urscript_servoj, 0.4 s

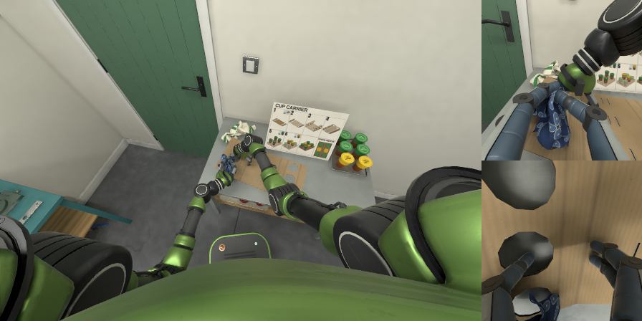R joints -11 22 61 35 -66 111, 599 -63 797, -1 -3 -100, -34 -94 4, 84, tips 0 -51 145, 12 51 147, -12 50 146. L joints -16 -13 92 90 -44 -1, 535 2 925, 93 -33 -17, -34 -94 0, 0, tips 0 -4 143, 12 -11 151, -12 -27 145. Torso joints 695. Base. Head -6 60. Camera 94 -7 1685, 50 -5 -86, -10 -99 0
servoj([-0.1955, 0.3796, 1.0638, 0.6181, -1.1444, 1.9328]) # right
rq_move(85) # right
set_thumb([0.000, -0.051, 0.145]) # right
set_index([0.012, 0.051, 0.147]) # right
set_middle([-0.012, 0.050, 0.146]) # right
servoj([-0.2772, -0.2207, 1.6057, 1.5709, -0.7653, -0.0154]) # left
rq_move(255) # left
set_thumb([0.000, -0.004, 0.143]) # left
set_index([0.012, -0.011, 0.151]) # left
set_middle([-0.012, -0.027, 0.145]) # left
set_torso([0.695])
set_base([0.000, 0.000, 0.0000])
set_head([-0.1037, 1.0457])

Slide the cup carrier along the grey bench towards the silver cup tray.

servoj([-0.2028, 0.3929, 1.0056, 0.5990, -1.1124, 1.9257]) # right
rq_move(76) # right
set_thumb([0.000, -0.056, 0.146]) # right
set_index([0.012, 0.048, 0.147]) # right
set_middle([-0.012, 0.054, 0.147]) # right
servoj([-0.2756, -0.2194, 1.6068, 1.5709, -0.7662, -0.0159]) # left
set_thumb([0.000, -0.024, 0.129]) # left
set_index([0.012, 0.022, 0.133]) # left
set_middle([-0.012, -0.024, 0.145]) # left
set_torso([0.694])
set_base([0.000, 0.000, 0.0002])
set_head([-0.1057, 1.0443])
